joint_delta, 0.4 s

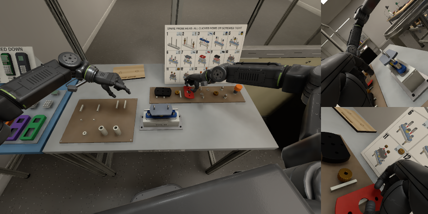R joints 90 61 -116 90 101 -21 4, 576 -281 30, 0 23 -97, 94 34 8, 13, tips 14 21 90, 14 58 92, 5 36 62, -8 33 55, -18 33 50. L joints 78 34 -85 71 144 -74 -87, 518 60 133, -15 -40 -90, 32 84 -43, 46, tips 12 1 103, 13 -79 103, 5 -36 62, -8 -33 55, -18 -32 50. Torso joints 740. Base. Head -13 53. Camera 126 -18 535, 58 -13 -80, -23 -97 0

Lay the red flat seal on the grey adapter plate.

R348477712371786327006499t500500500i500500500m500500500r500500501l501500500 L500500500500500500500499t500500500i500501500m500500500r500500499l500500500 B500500500 E500500
